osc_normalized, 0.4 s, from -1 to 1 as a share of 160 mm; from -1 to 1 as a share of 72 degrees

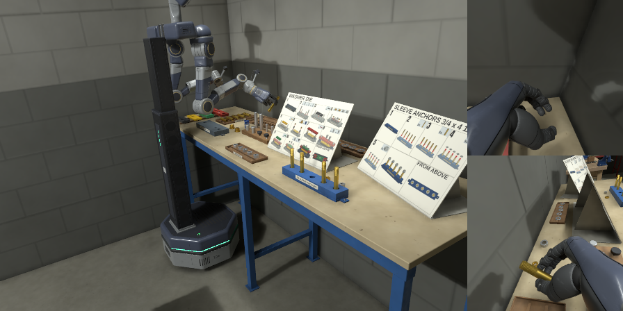R 468 -291 161, 71 -3 -70, -5 -100 -1, 9, tips 14 33 124, 23 56 126, 6 57 125, -10 43 56, -22 42 51. L 468 291 161, 71 3 -71, 5 -100 0, 25, tips 15 -27 124, 24 -66 125, 6 -67 125, -10 -40 66, -22 -39 60. Base. Camera -667 -1919 595, 43 83 -35, 87 -48 -8

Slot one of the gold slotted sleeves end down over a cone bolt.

[0.000, 0.000, 0.000, 0.000, 0.000, 0.000, 1.00, 0.000, 0.000, 0.000, 0.000, 0.000, 0.000, 0.000, 0.000, 0.000, 0.000, 0.000, 0.000, 0.000, 0.000, 0.000, 0.008, -0.088, -0.022, 0.041, 0.046, -0.075, 0.49, 0.000, 0.000, 0.000, 0.000, 0.000, 0.000, 0.000, 0.000, 0.000, 0.000, 0.000, 0.000, 0.000, 0.000, 0.000, 0.000, 0.000, 0.000]
